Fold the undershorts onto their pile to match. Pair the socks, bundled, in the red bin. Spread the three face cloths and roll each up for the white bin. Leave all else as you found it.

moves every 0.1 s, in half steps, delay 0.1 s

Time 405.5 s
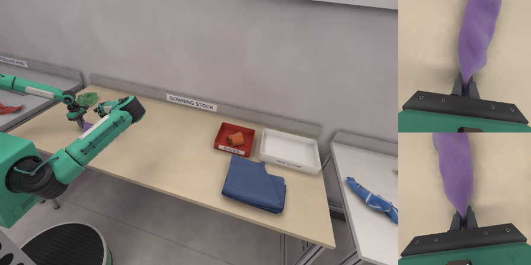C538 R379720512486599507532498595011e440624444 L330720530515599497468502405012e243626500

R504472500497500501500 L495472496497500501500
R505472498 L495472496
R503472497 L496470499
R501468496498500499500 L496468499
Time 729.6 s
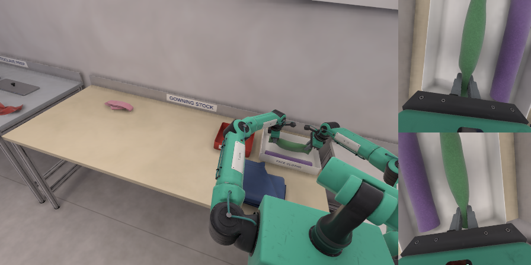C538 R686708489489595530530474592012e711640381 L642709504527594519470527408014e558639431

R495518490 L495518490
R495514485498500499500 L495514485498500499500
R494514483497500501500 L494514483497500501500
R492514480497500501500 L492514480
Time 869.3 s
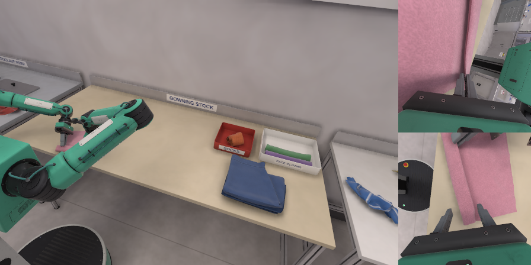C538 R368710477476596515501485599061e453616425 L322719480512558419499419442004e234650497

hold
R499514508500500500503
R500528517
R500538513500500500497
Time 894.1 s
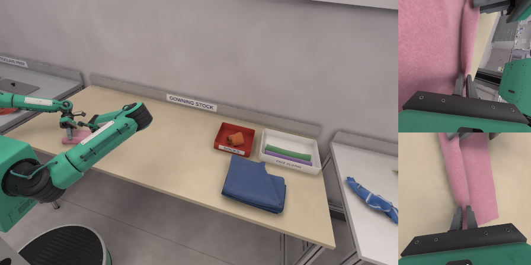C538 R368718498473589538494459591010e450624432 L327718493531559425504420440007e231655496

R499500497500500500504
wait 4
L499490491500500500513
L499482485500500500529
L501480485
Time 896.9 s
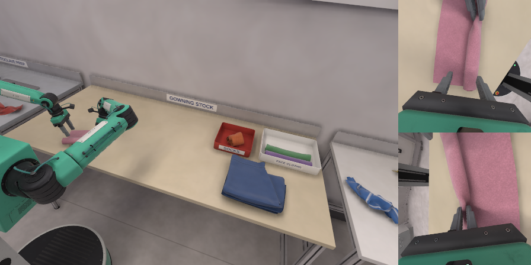C538 R368717500479583449494551586010e429641452 L327709501525597500507498400058e226625489

R501500503458500497500 L501500492523500502500
R499502504458498497500 L500504483518500503500
R499504502461498496500 L502504477516500502500e519482501
R501502498474500497500 L502502484511500500500e513488500
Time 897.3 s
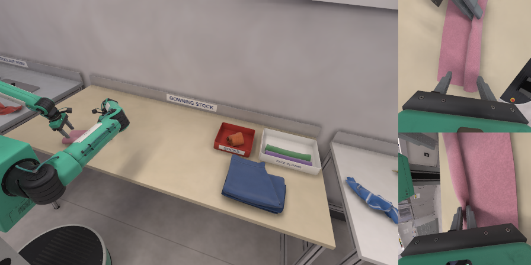C538 R367717501480565426495574567009e416651459 L327710499524596518507516402061e228619488

L501498492504500500503
L501498496500500500500
hold
hold
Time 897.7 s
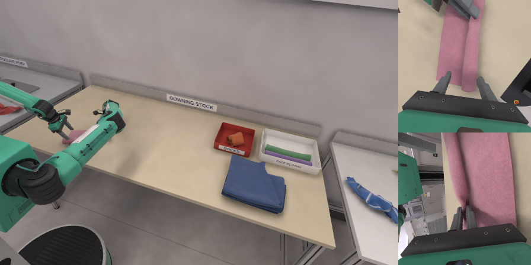C538 R368717501480559421496580560009e410656461 L327710497524595520507519402064e230617488

hold
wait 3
R502500494
hold
R501498496
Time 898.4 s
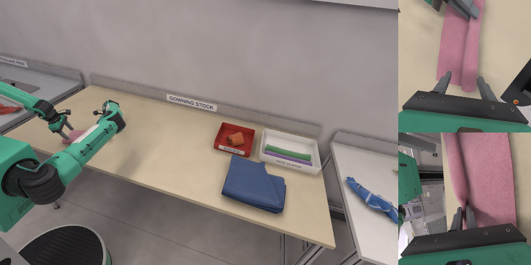C538 R368717501480559422496580561009e410656461 L327710498524595520507519402064e230617488

hold
L501500496502500501497
L507512488512500502500
L514522480521500501500
L514528486519500501500
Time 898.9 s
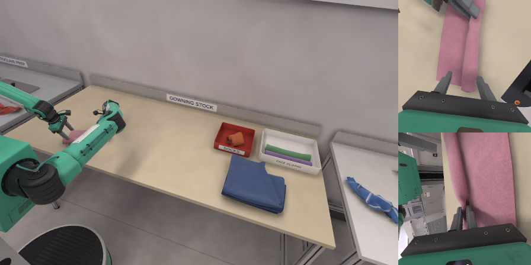C538 R368717501480559422496579561009e410656461 L327711497523594523507522403061e232617489

L506528496513498500496
L500526500510498502500
L500522500510500502490e520510510
L500514500513500500500
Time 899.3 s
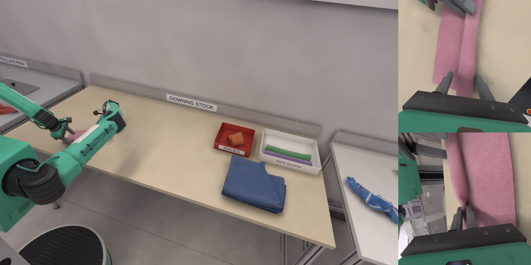C538 R368717501480559422496579561009e410656461 L329717495522592534507533406057e238620492

L500504500515500501491
L502500501
L501500503504500500490
L499502502501500498490
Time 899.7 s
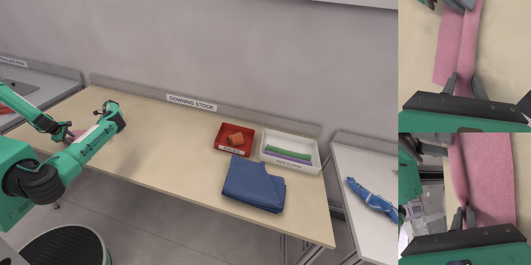C538 R368717501480559422496579561009e410656461 L329719496522589541507541409038e241620493

L499502502500500500493
hold
L502498501500500500490
L500498500500500500490
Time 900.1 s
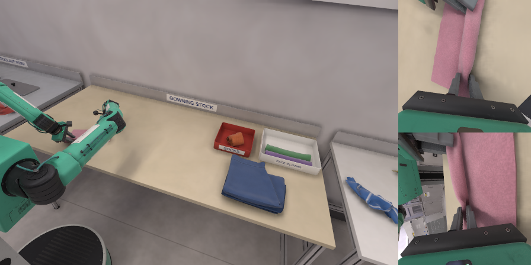C538 R368717501480559422496579561009e410656461 L329720497522588541507541409021e240621493

L500498500500500500494
L500498500
hold
hold
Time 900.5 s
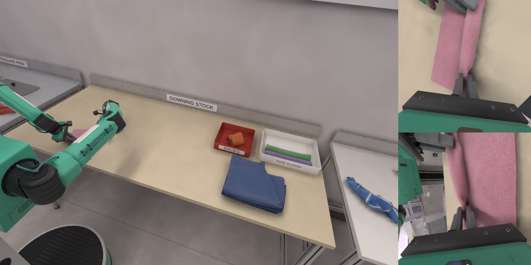C538 R368717501480559422496579561009e410656461 L329719497522588541507541409009e240621493

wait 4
R502490490500500500510
R502482484500500500526
R504480484 L501498498
R502484490500498500516
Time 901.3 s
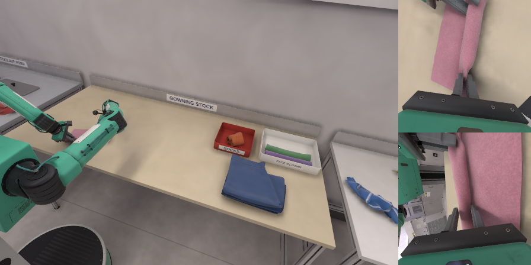C538 R368716499480559422496580560035e413654460 L329719497522588541507541409009e240621493

R500486494
R499488497502500501503
R500490506508502501500
R501494515515500501503
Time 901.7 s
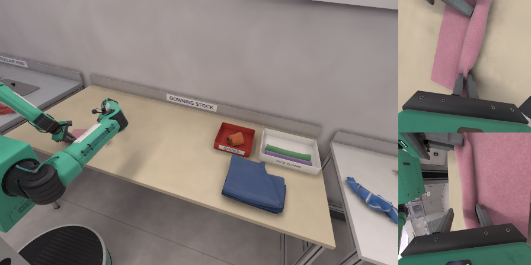C538 R368713498481559422496579561054e414652460 L329719497522588541507541409009e240621493

R499496519519500501500
R499494521521500501500e497480501 L501498498497500501500
R499492515523500502500 L499500497477500500500e470520500
R499488508526500503500 L499500497456500497500
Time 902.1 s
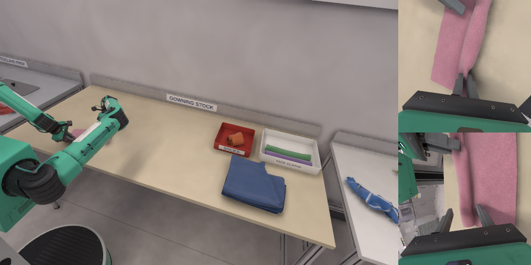C538 R368712503480568430496571570057e415648459 L329719497522589540507540409009e240621493

R498486506529500502500 L498496499446500495500e453528495
R500482506529500502503 L500492504444500496500
R500484504529500502500 L500492504444502496500
R500486504531500503500 L500492504445502494500
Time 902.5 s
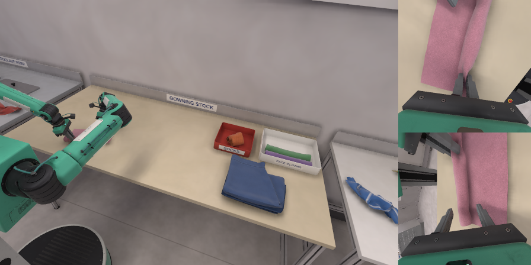C538 R367710505479581445494556583060e422640456 L328719498524597507508505400009e231626492

R500492504537502503500 L501494503451500495500
R502494507544502503500 L501496503459500495500
R505496508545500504500 L500496500463500497500
R508496507546500502500e546472464 L499496502465500498500
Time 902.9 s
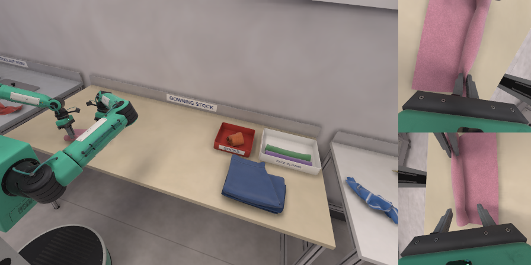C538 R367708507478592468494531595060e431633449 L329718499527592473507470405008e228636493

R507496509548500503500e544470461 L499496502465502498500
R506496507545500504500e542476462 L499496502463502497500
R504498500535500504500 L500498504460500498500
R503500491523500502503 L500500506458500497500
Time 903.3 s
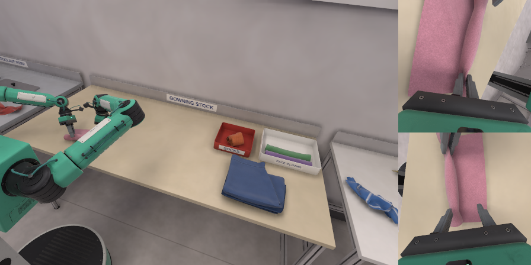C538 R369708509476597501493497600060e441627441 L328717500529581449506446416008e230645495

R502504484517500500500 L500502506456500497500
R499504478515500501500 L500504506460500498500
R500502483510500502500 L499502502475500499500
L501500498490500498500
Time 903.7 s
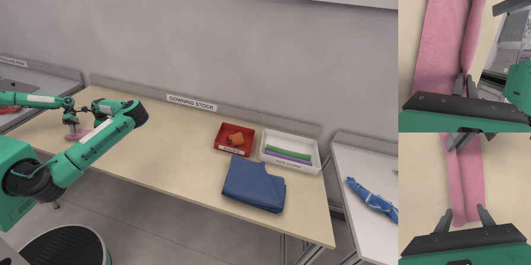C538 R369709506475596515493482598060e446624436 L328718502530562428505423436008e235655497

hold
hold
hold
hold
R500510489515510501494
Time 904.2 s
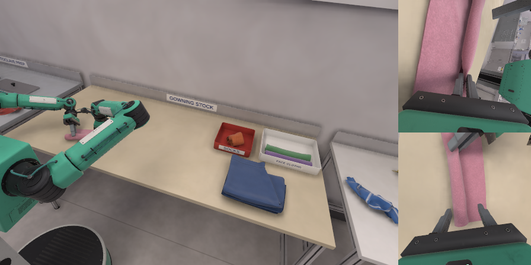C538 R369709505474595517493481598063e447624435 L328718502531559425504420440008e236656497

R501524481527518502492
R500528483525512501500
R500528494515504501500
R500526500511500500500e495508507
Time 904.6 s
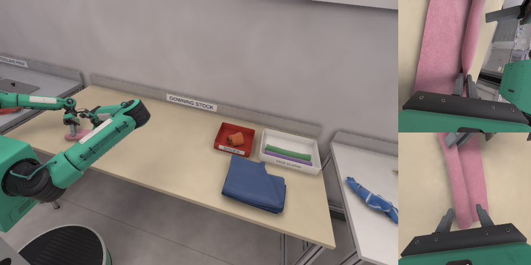C538 R369713503476592532501467595055e448622433 L328718502531559425504421439008e236656497

R499522502511500500488
R500514500513500499500
R502506501515500499493e511520498 L499496497
R500502500 Le509498503
